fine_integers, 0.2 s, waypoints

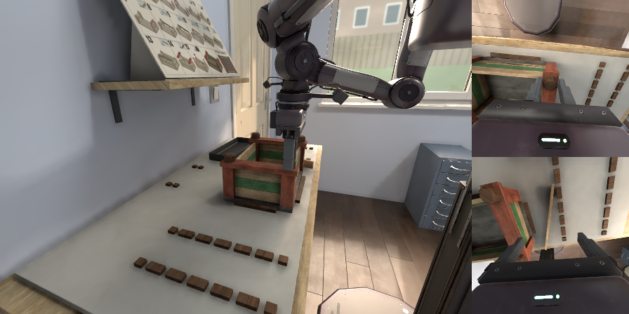R 436 -80 153, 0 0 -100, 0 -100 0, 110. L 355 233 140, 0 -2 -100, -9 100 -2, 32. Camera 251 702 323, 43 -83 -34, -89 -45 -3
43645,-7953,15324,31395,2,-32,11000,35500,23324,13979,-1372,31369,-265,3238

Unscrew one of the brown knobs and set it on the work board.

43653,-7966,15321,31405,1,-17,11000,35486,23265,13995,-1370,31324,-177,2938
